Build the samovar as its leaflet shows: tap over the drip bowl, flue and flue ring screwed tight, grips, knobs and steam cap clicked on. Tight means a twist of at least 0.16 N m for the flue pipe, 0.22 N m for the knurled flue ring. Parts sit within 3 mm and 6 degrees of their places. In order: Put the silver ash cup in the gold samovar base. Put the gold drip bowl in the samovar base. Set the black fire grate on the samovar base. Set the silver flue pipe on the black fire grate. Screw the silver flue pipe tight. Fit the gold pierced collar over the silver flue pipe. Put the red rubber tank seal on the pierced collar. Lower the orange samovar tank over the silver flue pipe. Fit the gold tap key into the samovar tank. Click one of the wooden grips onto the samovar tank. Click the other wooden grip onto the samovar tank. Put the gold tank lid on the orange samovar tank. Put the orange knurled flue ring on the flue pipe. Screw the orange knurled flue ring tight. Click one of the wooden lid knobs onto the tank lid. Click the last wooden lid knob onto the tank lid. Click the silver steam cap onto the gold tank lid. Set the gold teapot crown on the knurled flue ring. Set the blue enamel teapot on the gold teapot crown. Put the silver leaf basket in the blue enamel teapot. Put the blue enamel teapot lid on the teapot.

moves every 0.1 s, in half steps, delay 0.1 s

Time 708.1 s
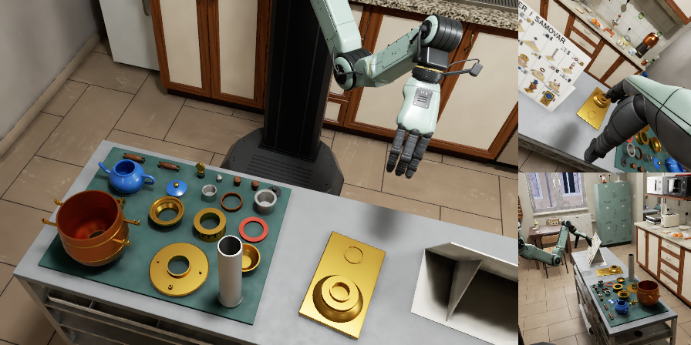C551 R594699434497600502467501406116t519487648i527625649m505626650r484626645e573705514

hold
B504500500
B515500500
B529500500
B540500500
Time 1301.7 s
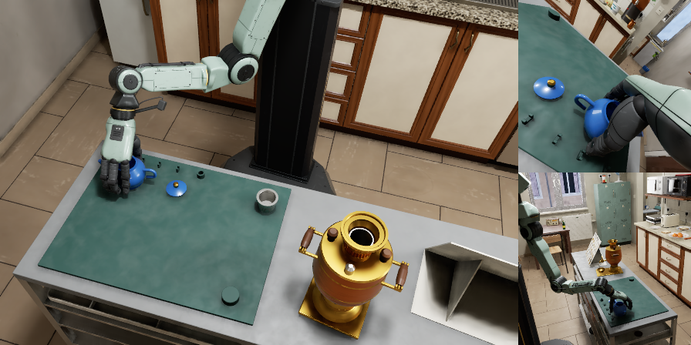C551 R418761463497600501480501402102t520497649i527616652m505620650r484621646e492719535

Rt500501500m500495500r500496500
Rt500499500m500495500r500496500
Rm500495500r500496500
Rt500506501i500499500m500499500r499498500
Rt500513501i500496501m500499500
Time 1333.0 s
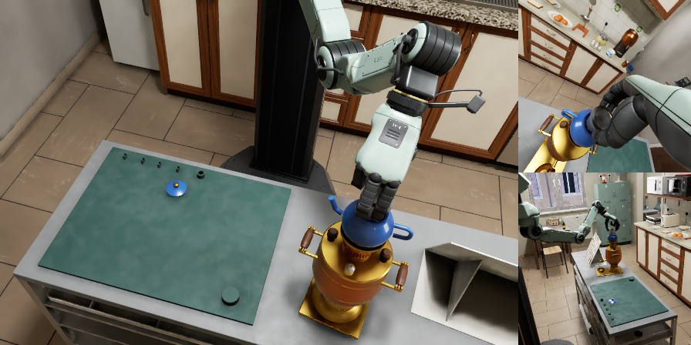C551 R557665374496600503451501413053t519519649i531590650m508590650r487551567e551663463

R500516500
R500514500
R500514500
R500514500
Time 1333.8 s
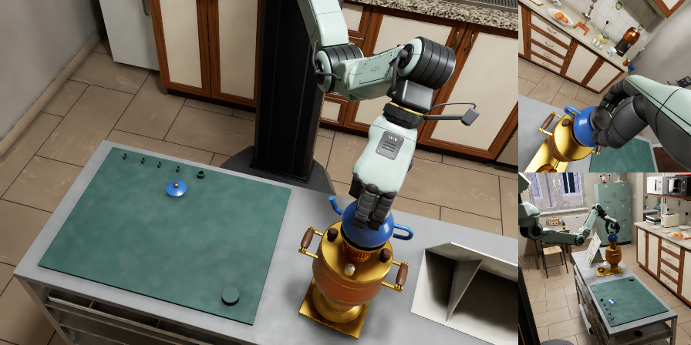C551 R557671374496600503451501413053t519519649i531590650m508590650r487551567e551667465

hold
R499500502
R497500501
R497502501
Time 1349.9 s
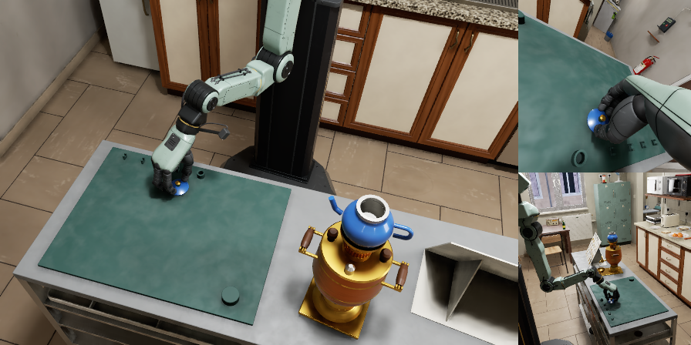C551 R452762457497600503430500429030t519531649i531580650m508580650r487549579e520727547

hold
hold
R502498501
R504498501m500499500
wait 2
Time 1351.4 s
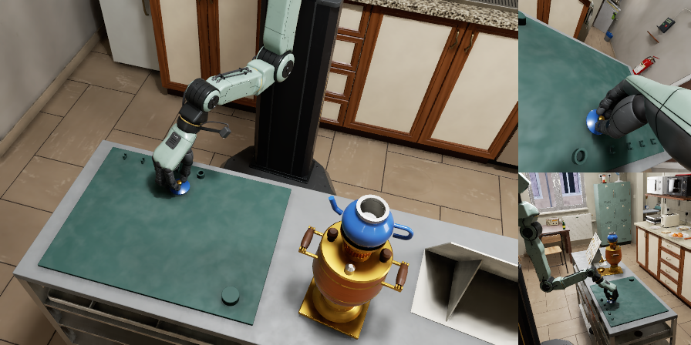C551 R453762457497600502430500429013t520539650i531568650m508573651r487549579e520727547

Rm500494500
Ri500498499m500494499
Rm500494499
Rt500507498i499497499m500498498
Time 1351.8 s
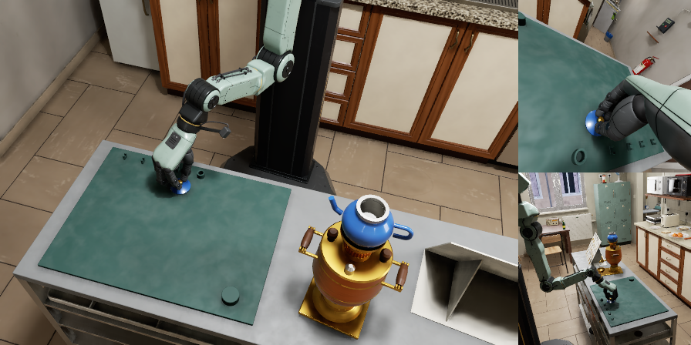C551 R452761457497600502430500429011t520535649i531563650m508567651r487549579e520727547

Rt500511497i499495499m500498498r500500497
R502504501r500500496
R502504501500500500500t501508499m500499500
R502504501499500502500t502505499i499496498r500500497
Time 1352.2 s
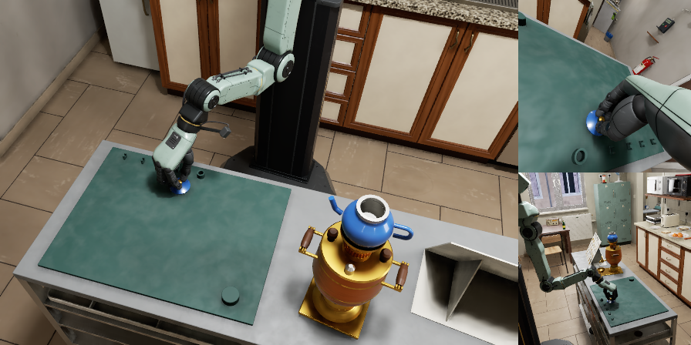C551 R453761457497600502430500429007t518539648i531564651m508565649r487549577e520727547

R502502501499500502500t502504499m500500501r500500497
R502502501497500501500r500501497
R500500500497500501500i499496499
R500500500t502504500m500501500r500501500
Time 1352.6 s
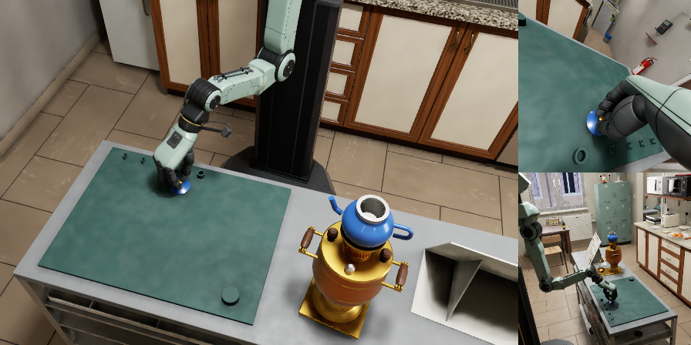C551 R453761457496600501430497429007t518538648i531564650m508564649r487549573e521727549

R503500499499500502500t502503500r500500501
hold
Rr500500501
Rr500500501
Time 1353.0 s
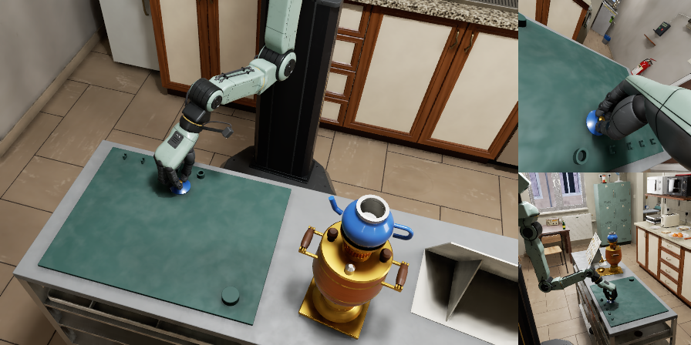C551 R453761457495600500430496429007t519538649i531564651m508565649r487550574e521727549

hold
Rt502504499i499496499
Rt502505499
Rm500499500r500500499
Ri498495498
Rr500500498
Rt502506498
Rt502507498m500499499r500501498
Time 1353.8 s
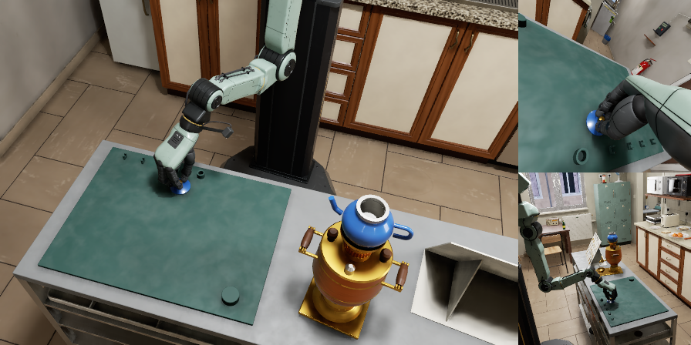C551 R453761457495600500430496429007t519538649i531563651m508565649r487550573e521727549

Rt502508498i499494498r500501498
Rr500501497
hold
hold
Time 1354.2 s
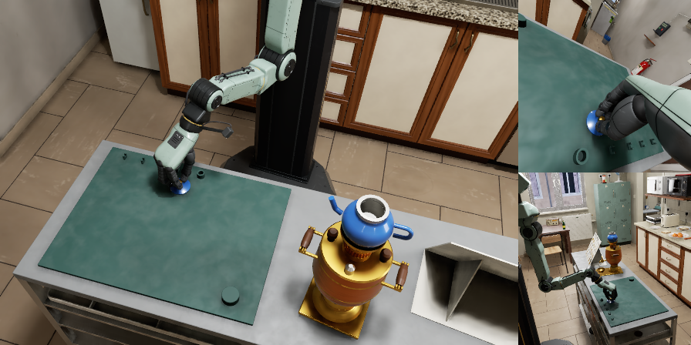C551 R453761457495600500430496429006t519539649i531563651m508565649r487551570e521727549

R500498500
R500496500
R500492500
R500488500
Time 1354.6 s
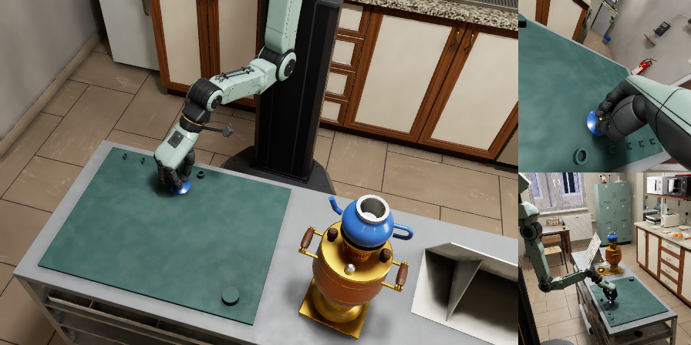C551 R453761457495600500430496429006t519539649i531563651m508565649r487551569e521727549

R500486500
R500486500
R499484497
R499486497
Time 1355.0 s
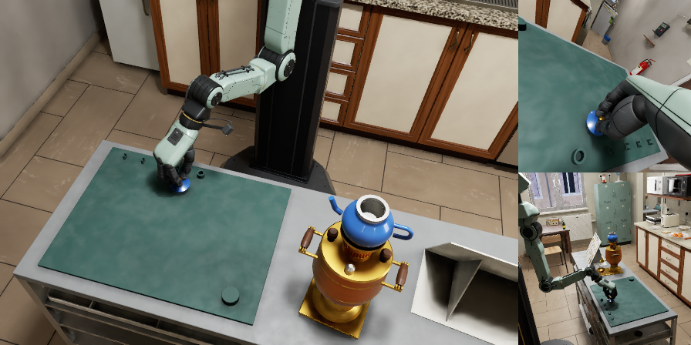C551 R453758457495600500430496429006t519539649i531563651m508565649r487551569e521727548

R500492500
R502496501
hold
R500498500
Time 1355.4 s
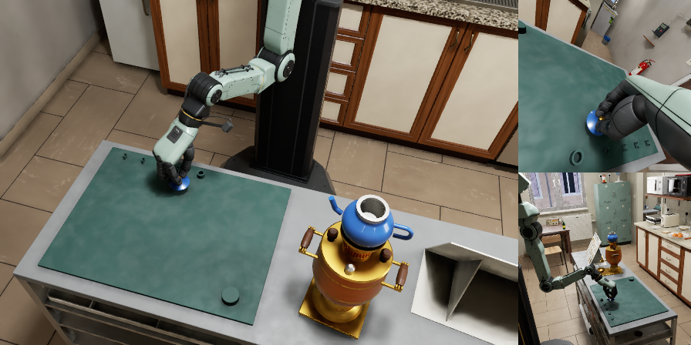C551 R453756457495600500430496429006t519539649i531563651m508565649r487551569e520727548

hold
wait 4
R503494499
R503488497
R507480494t503506498i498493497r500501499
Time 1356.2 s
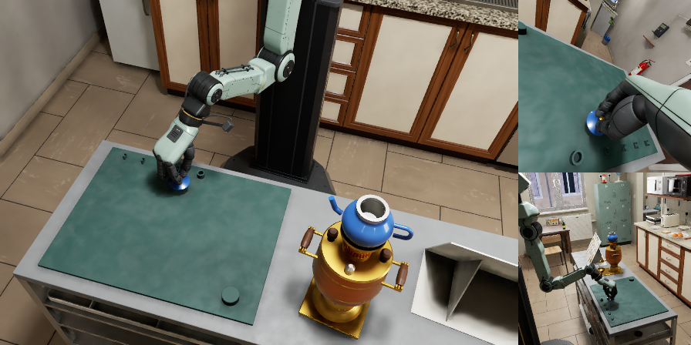C551 R453755456495600500430496429006t519539649i531563651m508565649r487551569e520727547

R511474489
R515464482
R520458475500498500500
R531458465500496500500t502508499
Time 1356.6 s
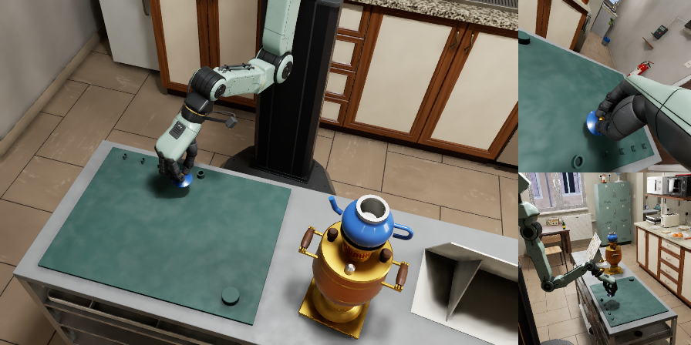C551 R456749453495600500430496429006t520539648i531563650m508564649r487552568e519727545

R540462455501496498500t502507499i498494498
R543464450500496500500
R543466448498494499500t503508498i498493497m500498499
R543466448498494499500t503509498i498492497
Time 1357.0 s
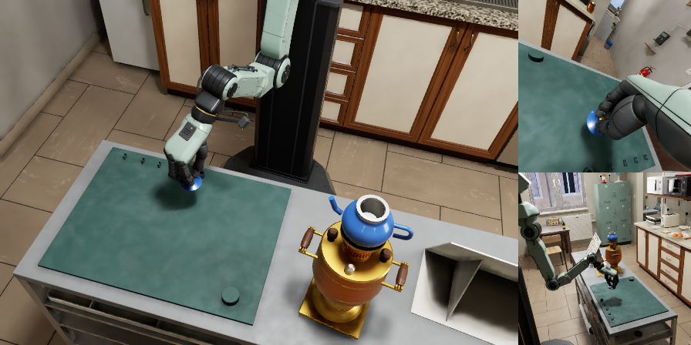C551 R465740443494600500432496427006t520539649i531563650m508565649r487552568e517725538

R542464452500494500500t503510497m499497499r500500499
R544464452498494499500
R544462452498494499500
R544462451499494497500
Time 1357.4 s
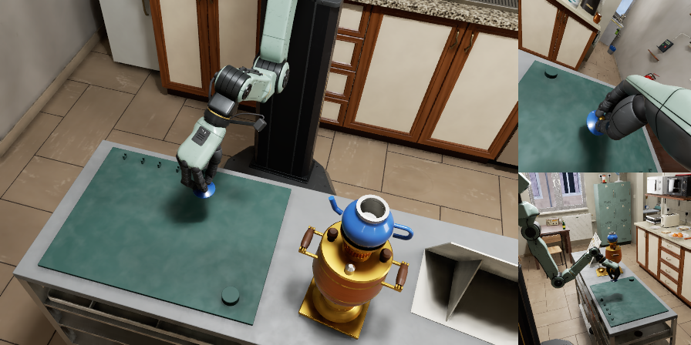C551 R475731431494600498436495423005t520540648i531563650m507564649r487552567e516723526

R543464450501494498500
R543464448500494500500
R544460446498494499500t502508498m500499499
R544462446498494499500t501506499i498493497m501500500
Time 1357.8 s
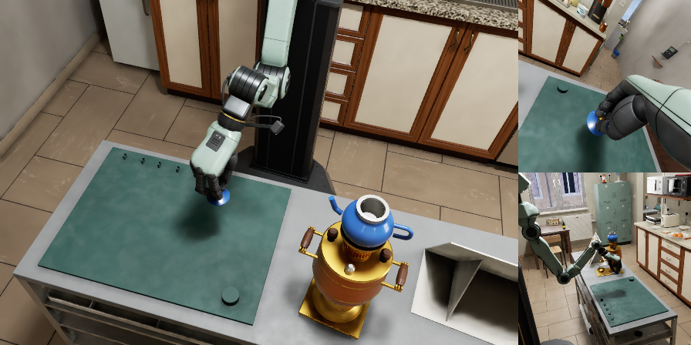C551 R485723419495600498439495421005t520540648i531563650m507564649r487552567e516718514

R544460446
R543456450500496500500
R539450455498494499500t502507498
R535446460
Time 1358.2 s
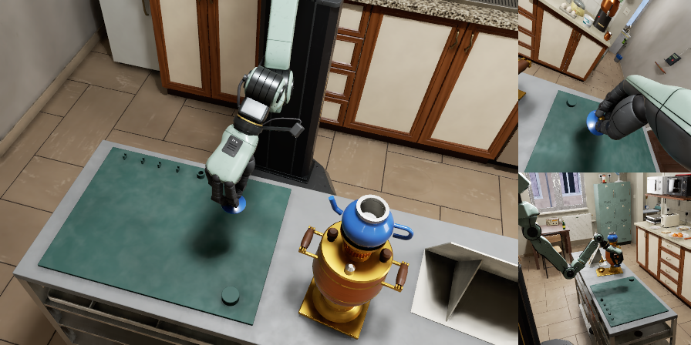C551 R494713408495600497442495418005t519539649i531563650m508564649r487552567e518712502

R534442461498496499500
R533442463500496500500
R531444465500496500500
R531442465498496499500
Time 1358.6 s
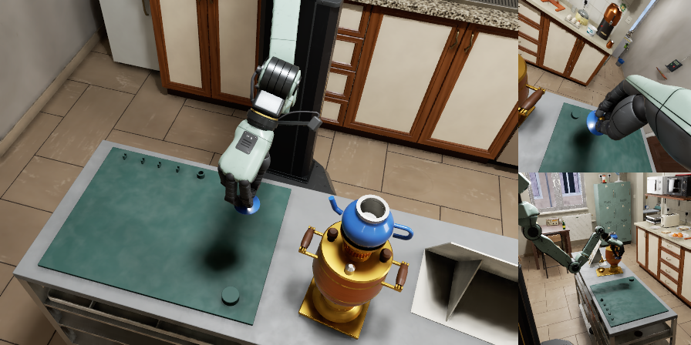C551 R501702400495600497444495417005t520539649i531563650m508564649r487552567e520706493

R532440465498496499500
R534442466500496500500
R537444465499496502500
R537444465497496501500
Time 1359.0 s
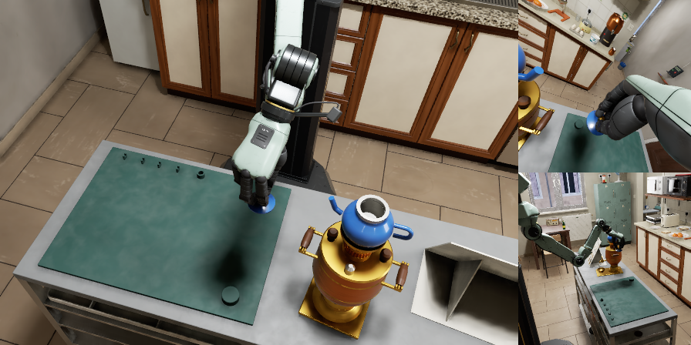C551 R508689392495600496447494416005t520539649i531563650m508564649r487552567e523697483

R537442465498496499500
R533442463498496499500
R532440461
R534440461500496500500
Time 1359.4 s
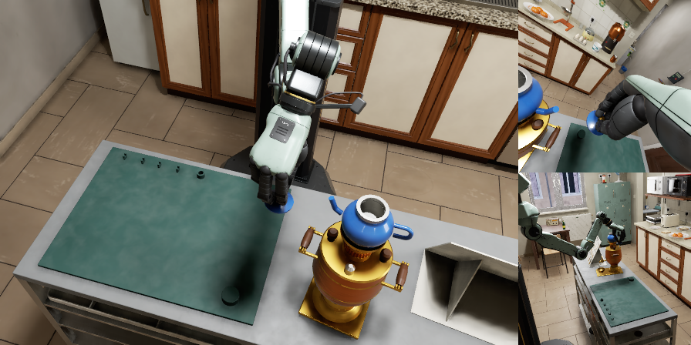C551 R517675383495600495449493414005t520539649i531563650m508564649r487552567e528684471

R535442464
R542452473498498499500
R549462482
R561474491t502506499
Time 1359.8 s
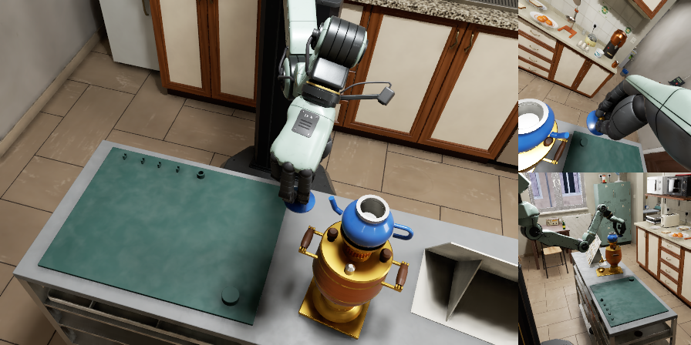C551 R526664376495600495451494413005t520539649i531563650m508564649r487552567e533673465

R572482497500502500500r500500501
R575488499500504500500i498494498
R573488500500504500500t502507498
R566490499t502508498i498493498m500498499
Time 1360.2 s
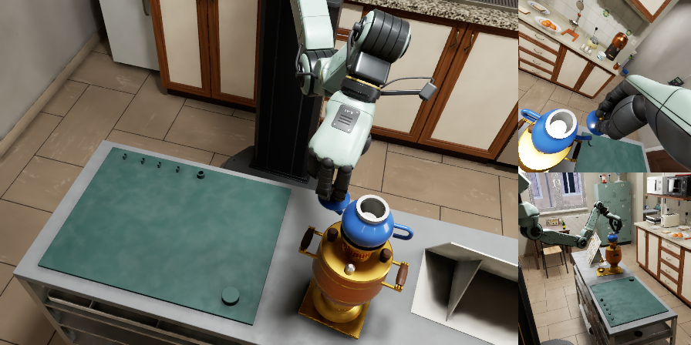C551 R540662376495600496449494414005t520539649i531563650m508564649r487552568e541669464

R561494497500502500500t502509498i498492497r500500499
R551500496t502507498
R542504497t502506498i498494497m499499499
R531508497
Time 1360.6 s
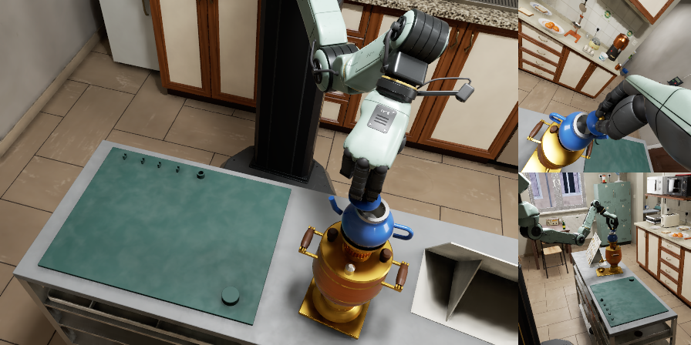C551 R554661375495600496448494415005t520539649i531562650m508564649r487552567e551666464

R520510497i498494498r500500501
R510510497t502506499
R503508499
R500506500
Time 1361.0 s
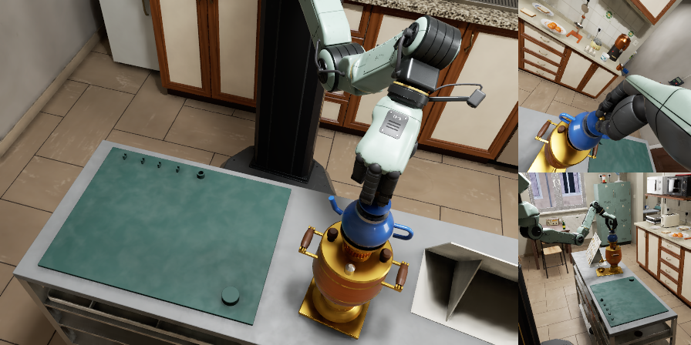C551 R557663374495600496448494415005t520539649i531563650m507564648r487552568e552666465

R500504500
hold
hold
R497500501
R497500501499500497500
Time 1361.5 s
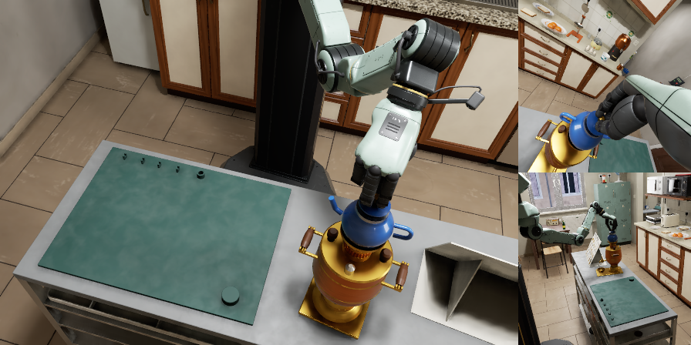C551 R557664374495600496448494415005t520539649i531563650m507564648r487552568e552667465

R497502501m501500500
R497502501501500496500
R500504500
R500504500
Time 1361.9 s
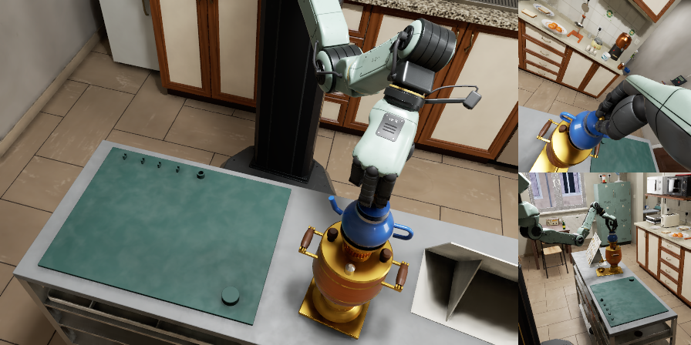C551 R557664375497600496448495415006t520539649i531563650m508564649r487552568e551667465

R500504500
R500504500
hold
hold
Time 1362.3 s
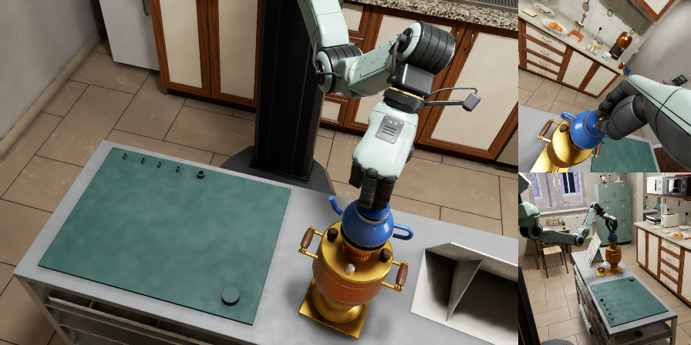C551 R557666374497600496448495415006t520539649i531563650m508564649r487552568e551668465

R499500502
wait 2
R498500499
R499502497
hold
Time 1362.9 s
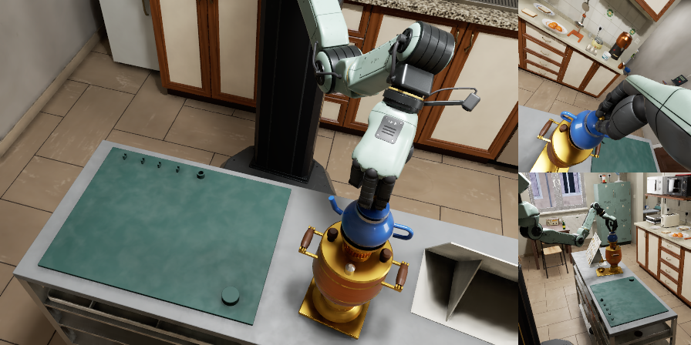C551 R557666374497600496448495415006t520539649i531563650m508564649r487552568e551668465

R500502500
R500502500
R501502498
R499502497
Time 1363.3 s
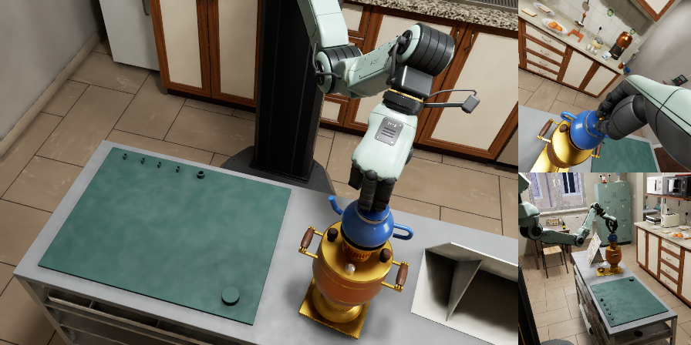C551 R557666374497600496448495415006t520539649i531563650m508564649r487552568e551668466

R498504499
R497506501
R499506502t501507498
Rt501508498
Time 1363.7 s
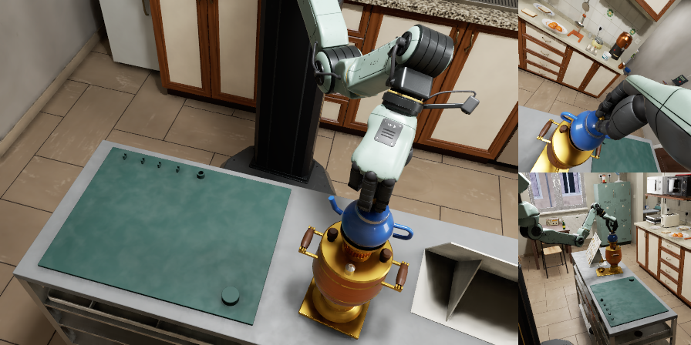C551 R557667374497600496448495415006t520539649i531563650m508564649r487552568e551668466

R500508500t501509498i498493497m499499500r500500499
hold
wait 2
R497504501
R497500501t501507498i499494498
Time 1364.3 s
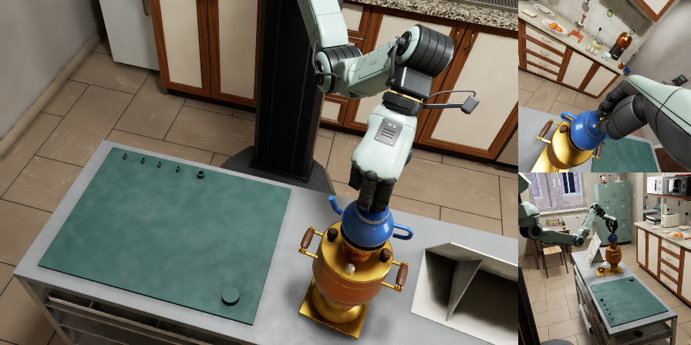C551 R557667374497600496448495415005t519540649i531563650m507564649r487552567e551668466

Rt500502500i500498500
R500500500t500499500i500501500m500501500
hold
Rt500499500i499501500m500501500
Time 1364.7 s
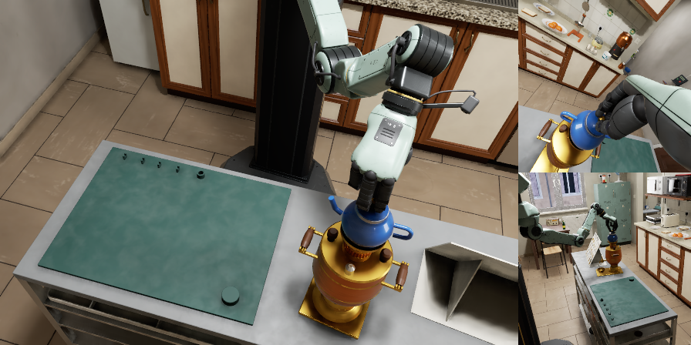C551 R557667374497600496448495415008t519538649i531564651m507565649r487552567e551668466

Rt500499500i500501500m500502500
Rt500497500i500503500m500504500
Rt501493499i500510500m500510500r500499504
Rt501492500i499514499m500511501r500499506
Rt501491500i500513499m501512501r500499506
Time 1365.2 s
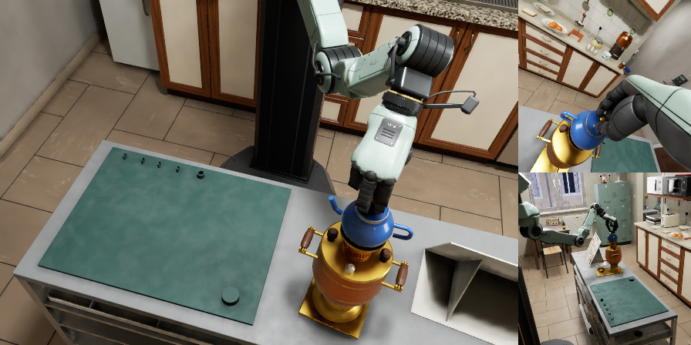C551 R557667374497600496448495415019t519534648i531571651m507573649r487551569e551668466

Rt500491500i500512499m501511500r500499506
Rt500495500r500499506
Rt500498500i500505500m500504500r500498505
Rt500501500
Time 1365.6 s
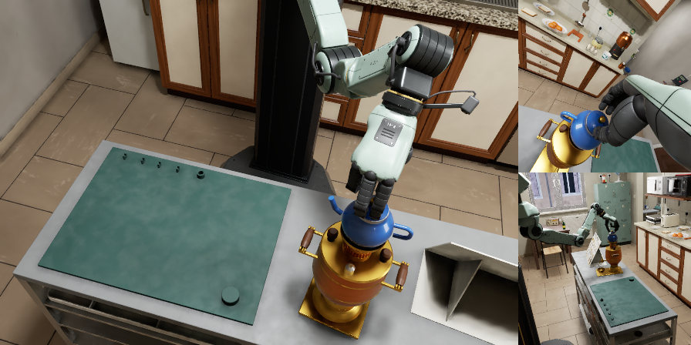C551 R557667374497600496448495415041t519525649i530584649m508585649r487550576e551668466

Rt500502500
Rr500500501
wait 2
R500494500
R500488500
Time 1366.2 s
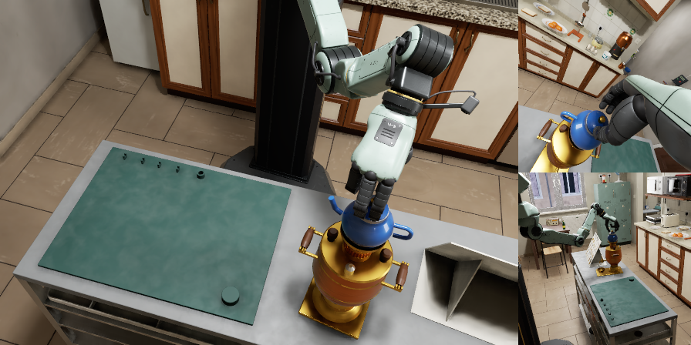C551 R557666374497600496448495415041t520526649i531586649m508586650r487548580e551668466

R499478502
R499470504
R499466508497500501500
R498468516495500502500t500498500i500502500m500502500
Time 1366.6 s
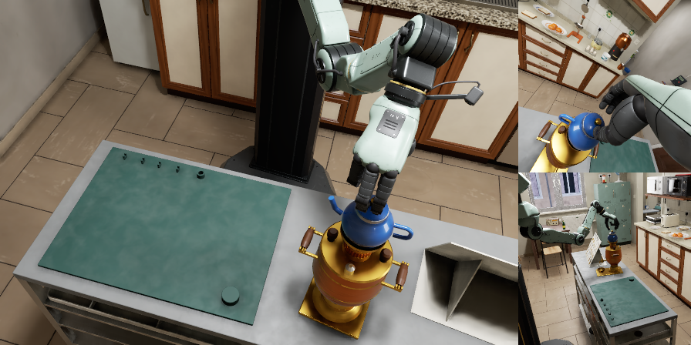C551 R556661374497600496448495415041t520526649i531586649m508586650r487548580e551665464

R498474529492500505500t500494500i500506500m500506500
R500482539489498507500t500491500i500509500m500509500
R502486541489498507500t500489500i500510500m500511500
R499490542489498507500t500489500i500511500m500511500
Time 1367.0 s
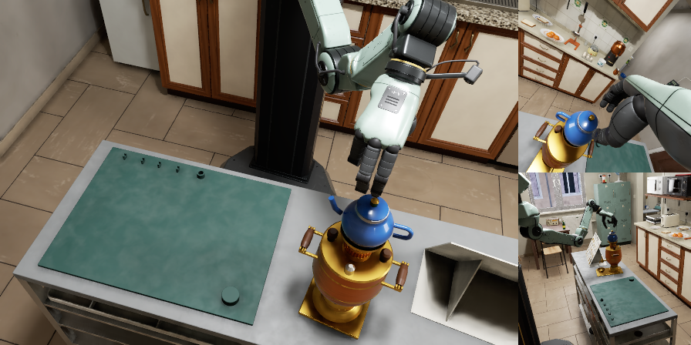C551 R556656382493599487449485415058t519518649i531595649m508595650r487548580e554671468

R498494544491498507500t500489500i500511500m500511500
R498496544491498507500t500489500i500511500m500511500
R496500544491500507500t500489500i500510500m500511500
R496504544491500507500t500488500i500510500m500511500
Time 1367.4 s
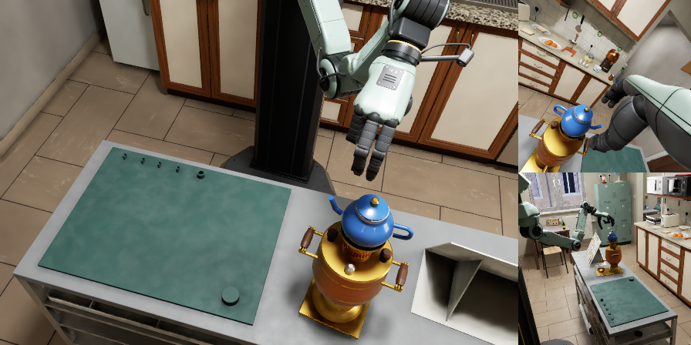C551 R555655391488597479451475416086t519504649i531609650m508609650r487548580e556679473

R498506544491498507500t500488500i500508501m500510500
R497508542491498507500t500489499i500510500m500510500
R496508539492500505500t500491499i500506501m500510500
R497506535494500504500
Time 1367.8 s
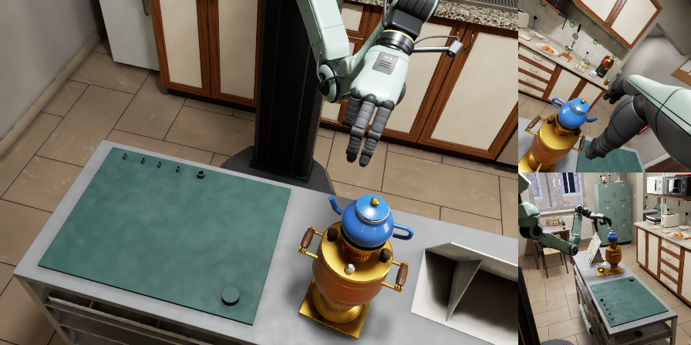C551 R554656400484594471453467418113t519490648i531621650m508623650r487548580e557688480

R496504526494500504500i500504499m500503500
R497502518
R498502510499500502500
R500500504
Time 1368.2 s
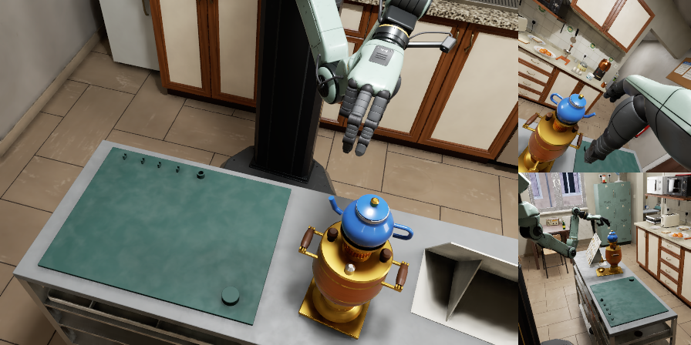C551 R554657405482593468454463419116t519487647i531625649m508626650r487548580e557691484

R499500502
hold
hold
hold
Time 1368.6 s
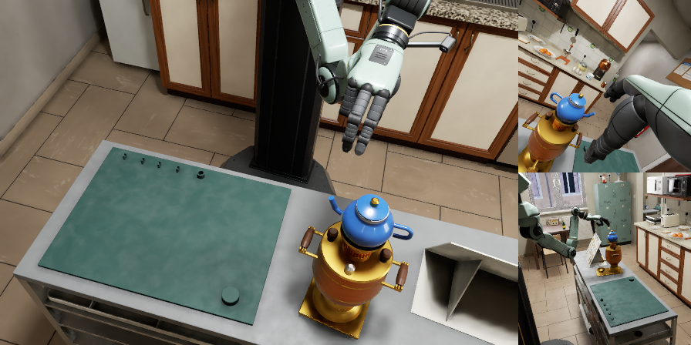C551 R554657405482593468454463419116t519487647i531625649m508626650r487548580e557692484

hold
hold
hold
hold
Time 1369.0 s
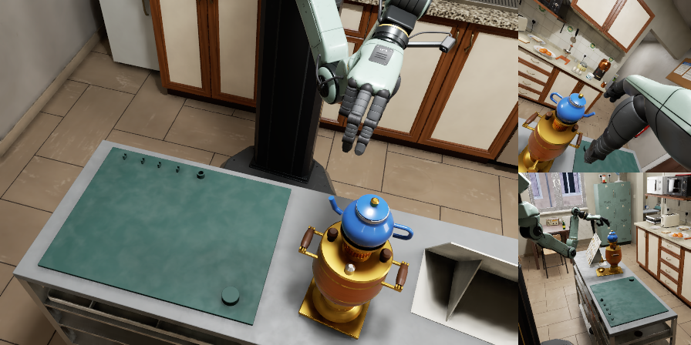C551 R554657405482593468454463419116t519487647i531625649m508626650r487548580e557691484

hold
hold
hold
hold
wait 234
done
